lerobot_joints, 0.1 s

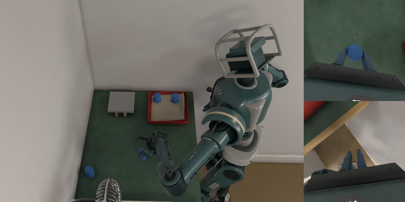R joints -44 36 -15 129 -7 -52 43, 230 -252 773, 50 0 -87, 0 -100 0, 16. L joints 67 75 -95 130 43 -61 67, 394 288 917, 43 -1 -91, -2 -100 0, 45. Torso joints 465. Base. Camera -50 1151 2421, 28 -60 -75, -90 -43 1
{"right_j1.pos": -44.5, "right_j2.pos": 35.8, "right_j3.pos": -15.2, "right_j4.pos": 129.2, "right_j5.pos": -7.3, "right_j6.pos": -52.1, "right_j7.pos": 42.8, "right_grip.pos": 15, "left_j1.pos": 67.1, "left_j2.pos": 75.0, "left_j3.pos": -95.4, "left_j4.pos": 129.8, "left_j5.pos": 43.1, "left_j6.pos": -61.0, "left_j7.pos": 66.7, "left_grip.pos": 41, "t1.pos": 465.5, "forward.pos": 0.0, "left.pos": 0.0, "turn_left.pos": 0.0}

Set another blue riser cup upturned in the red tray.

{"right_j1.pos": -44.5, "right_j2.pos": 35.7, "right_j3.pos": -15.2, "right_j4.pos": 129.1, "right_j5.pos": -7.3, "right_j6.pos": -52.0, "right_j7.pos": 42.8, "right_grip.pos": 15, "left_j1.pos": 67.6, "left_j2.pos": 69.4, "left_j3.pos": -95.4, "left_j4.pos": 129.3, "left_j5.pos": 42.8, "left_j6.pos": -63.4, "left_j7.pos": 67.2, "left_grip.pos": 38, "t1.pos": 466.0, "forward.pos": -0.3, "left.pos": 0.0, "turn_left.pos": 0.0}
